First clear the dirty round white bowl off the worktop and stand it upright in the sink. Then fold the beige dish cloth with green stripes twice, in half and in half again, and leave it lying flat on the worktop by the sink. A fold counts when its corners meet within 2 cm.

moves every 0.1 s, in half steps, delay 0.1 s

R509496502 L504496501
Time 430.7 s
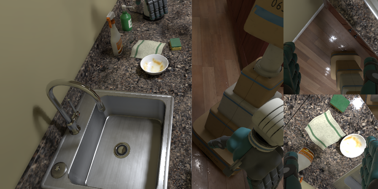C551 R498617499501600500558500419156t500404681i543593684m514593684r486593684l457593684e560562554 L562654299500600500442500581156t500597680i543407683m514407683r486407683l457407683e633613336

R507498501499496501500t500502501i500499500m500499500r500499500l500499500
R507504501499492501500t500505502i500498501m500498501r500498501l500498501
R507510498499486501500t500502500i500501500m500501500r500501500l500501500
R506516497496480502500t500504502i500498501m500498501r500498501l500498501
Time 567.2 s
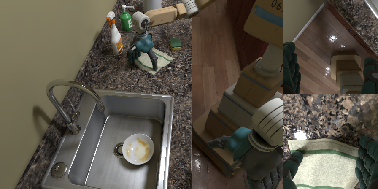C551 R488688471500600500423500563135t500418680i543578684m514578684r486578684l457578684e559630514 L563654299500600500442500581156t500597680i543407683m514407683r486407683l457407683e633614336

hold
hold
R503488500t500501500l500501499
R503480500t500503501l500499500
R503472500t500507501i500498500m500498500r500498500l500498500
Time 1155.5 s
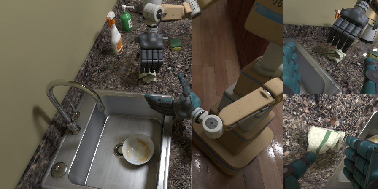C551 R493671443484595475524479405069t500451680i543546683m514546683r486546683l457546683e563632513 L515666391443511581578477558156t500597680i543407683m514407683r486407683l457407683e624622364

hold
hold
hold
hold
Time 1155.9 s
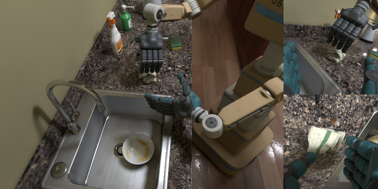C551 R493671443484595474524479405069t500451680i543546683m514546683r486546683l457546683e563631513 L515666391443511581578477558156t500597680i543407683m514407683r486407683l457407683e624622364

hold
R499496499503502500500
R494496497507504498500t500501500
R490496496510506495500i500499500m500499500r500499500l500499500
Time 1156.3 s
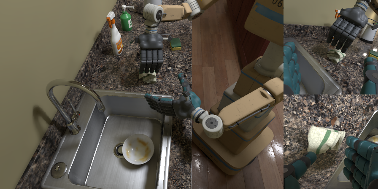C551 R493671443484596476522480405069t500451680i543546683m514546683r486546683l457546683e563631512 L515665391443511581578477558156t500597680i543407683m514407683r486407683l457407683e624622364

R487498496513506495500t500502500i500497500m500497500r500497500l500497500
R486500495517508494500i500499500m500499500r500499500l500499500
R487502493520510494500t500502500i500498500m500498500r500498500l500498500
R487504493520512494500i500499500m500499500r500499500l500499500
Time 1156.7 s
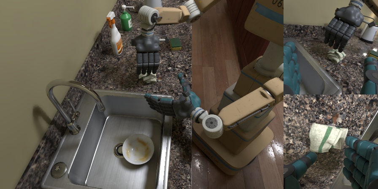C551 R489672442489599489515491402066t500453680i543544683m514544683r486544683l457544683e558631500 L515666391442511581578477558156t500597680i543407683m514407683r486407683l457407683e624622364

R487506496520512494500t500502500
R491508498520510494500t500501500
R496510499520510494500t500502500i500499500m500499500r500499500l500499500
R497512500515508495500t500502500i500498500m500498500r500498500l500498500
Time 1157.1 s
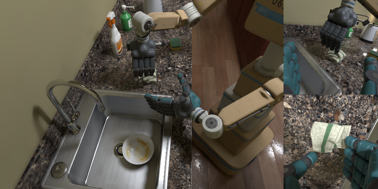C551 R486674442494600502508503400064t500453680i543544683m514544683r486544683l457544683e556629490 L515666391442511581578477558156t500597680i543407683m514407683r486407683l457407683e624623364

R499512499510506498500i500499500m500499500r500499500l500499500
R503514500506502500500t500502500
R506516500t500501500
R504514501t500502500i500499500m500499500r500499500l500499500
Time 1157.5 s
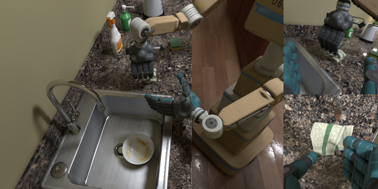C551 R486678442497600509505509401062t500455680i543543684m514543684r486543684l457543684e555628484 L515666391442511581578477558156t500597680i543407683m514407683r486407683l457407683e624623364

R503510503t500502500i500498500m500498500r500498500l500498500
Ri500499500m500499500r500499500l500499500
Rt500502500i500499500m500499500r500499500l500499500
hold
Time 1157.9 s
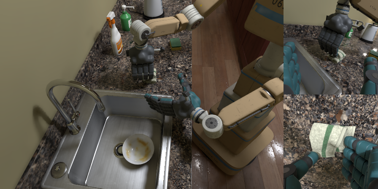C551 R486680442496600509505509401058t500457681i543541684m514541684r486541684l457541684e556629484 L515666391443511581578477558156t500597680i543407683m514407683r486407683l457407683e624623364

Rt500502500i500499500m500499500r500499500l500499500
hold
Rt500502500
Rt500501500i500498500m500498500r500498500l500498500
R504500501t500500499
R503504503500500503500t500499500i500499500m500499500r500499500l500499500
R503508503
R503506503
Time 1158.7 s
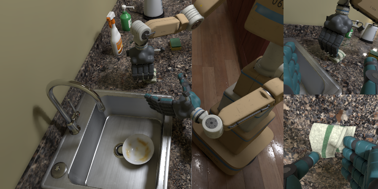C551 R486681442496599509505509401056t500458680i543540684m514540684r486540684l457540684e556630484 L515666391443511581578477558156t500597680i543407683m514407683r486407683l457407683e624623364

R506506503
R506506503
R504508501500500503500
R503506500
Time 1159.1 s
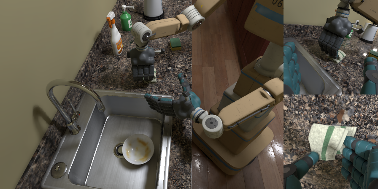C551 R486684443495599509505509401057t500457680i543540684m514540684r486540684l457540684e557630485 L515666391443511581578477558156t500597680i543407683m514407683r486407683l457407683e624623364

R504506498500500503500
hold
R504502501501500501500
hold
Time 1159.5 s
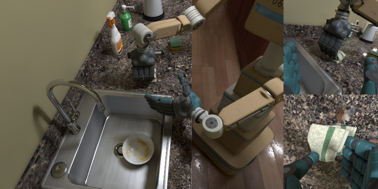C551 R486685443494599509505509401056t500457680i543539683m514539683r486539683l457539683e558631485 L515666391443511581578477558156t500597680i543407683m514407683r486407683l457407683e624622364

hold
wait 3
R504502501496500502500
R504504501493500502500
Rt500503500i500499500m500499500r500499500l500499500
